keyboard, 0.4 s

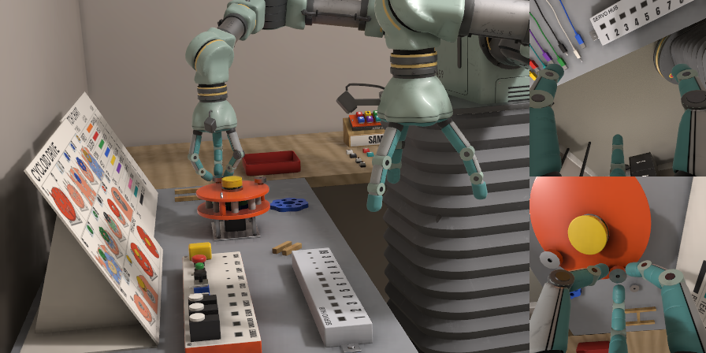R -117 387 1663, 0 100 0, -85 0 52, 28, tips 0 -22 146, 20 9 145, -18 12 145. L 184 285 1078, 0 100 0, -21 0 98, 142, tips 0 82 147, 71 -41 147, -71 -41 147. Base. Camera 494, -1 23 97, 100 6 0

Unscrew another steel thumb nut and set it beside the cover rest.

R> d1 e51 z3 thumb 0 -1 1 index 0 1 0 middle -1 -1 0
